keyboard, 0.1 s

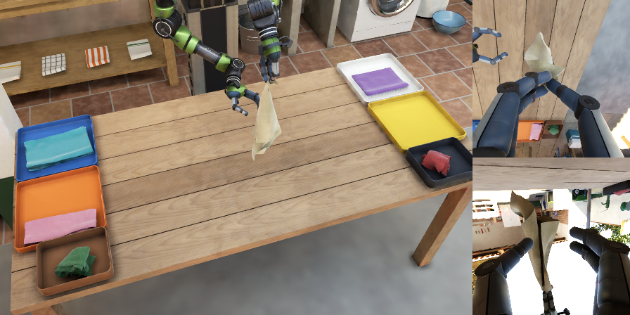R 60 1216 1365, 57 17 -80, 81 0 58, 53, tips 0 -35 145, 12 34 147, -12 35 146. L 115 944 1214, 5 99 -13, 40 -14 -91, 0, tips 0 1 145, 12 -9 147, -12 -11 146. Base. Camera 1393, 0 74 67, 100 0 0

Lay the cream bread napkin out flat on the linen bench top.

R> x1
